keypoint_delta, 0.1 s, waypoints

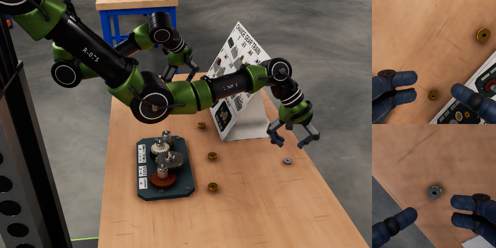R 290 636 875, 0 100 0, -93 0 36, 37, tips 0 -27 129, 12 27 130, -12 27 130. L -29 577 1157, 0 100 0, 80 0 61, 38, tips 0 28 130, 12 -27 130, -12 -27 131. Base. Camera 698, -1 53 85, 100 2 0

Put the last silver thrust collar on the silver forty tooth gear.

R499511502496500501504500498t500499500i500500500m500500500 L500500499496500497503500503t500500500i500501500m500500500 B500500500
